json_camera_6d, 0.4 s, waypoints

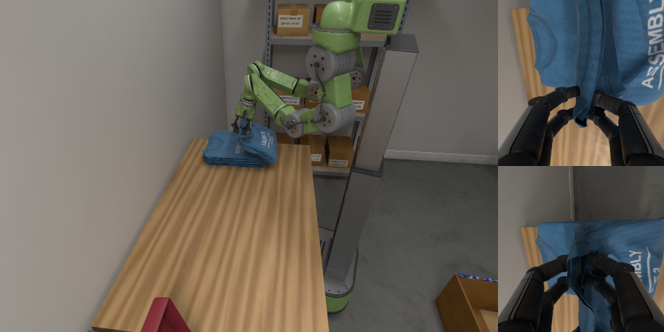R -25 -271 1513, -24 77 59, 96 26 5, 2, tips 19 -9 144, 18 9 144, -18 9 144, -18 -9 144. L -44 -169 1374, -24 76 60, 96 26 5, 2, tips 17 10 145, 18 -8 144, -18 -8 144, -18 10 144. Base. Camera 868, 0 -81 -59
{"right": {"position": [-0.025, -0.271, 1.513], "rotation": [0.111, -0.586, 0.802, 0.965, 0.258, 0.055], "gripper": 0.002, "thumb": [0.019, -0.009, 0.144], "index": [0.018, 0.009, 0.144], "middle": [-0.018, 0.009, 0.144], "ring": [-0.018, -0.009, 0.144]}, "left": {"position": [-0.044, -0.169, 1.374], "rotation": [0.116, -0.590, 0.799, 0.964, 0.262, 0.053], "gripper": 0.002, "thumb": [0.017, 0.010, 0.145], "index": [0.018, -0.008, 0.144], "middle": [-0.018, -0.008, 0.144], "ring": [-0.018, 0.010, 0.144]}, "base": [0.000, 0.000, 0.000]}

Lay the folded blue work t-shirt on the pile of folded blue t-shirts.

{"right": {"position": [0.005, -0.277, 1.520], "rotation": [0.125, -0.585, 0.801, 0.964, 0.264, 0.043], "gripper": 0.000, "thumb": [0.018, 0.011, 0.133], "index": [0.018, -0.021, 0.126], "middle": [-0.018, -0.020, 0.126], "ring": [-0.018, 0.020, 0.126]}, "left": {"position": [-0.017, -0.174, 1.381], "rotation": [0.130, -0.589, 0.797, 0.965, 0.260, 0.035], "gripper": 0.000, "thumb": [0.018, -0.011, 0.134], "index": [0.018, 0.021, 0.126], "middle": [-0.018, 0.021, 0.127], "ring": [-0.018, -0.020, 0.126]}, "base": [0.021, 0.010, 0.020]}
